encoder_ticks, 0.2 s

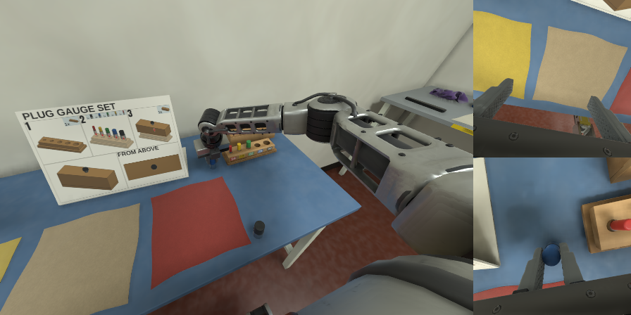R joints 82 21 -98 74 -108 67 55, 573 -92 905, 29 2 -96, 6 -100 0, 23. L joints -25 114 25 102 111 -84 21, 396 404 1088, 0 0 -100, 0 -100 0, 110. Torso joints 457. Base. Head -20 43. Camera 118 -28 1335, 69 -25 -68, -34 -94 0
2985,2289,928,2894,816,2808,2678,23,1763,3348,2335,3206,3312,1094,2289,110,457,0,0,2048,1820,2536

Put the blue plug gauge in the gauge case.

2984,2289,928,2894,816,2808,2677,0,1763,3348,2335,3206,3312,1094,2289,110,457,0,0,2048,1822,2535
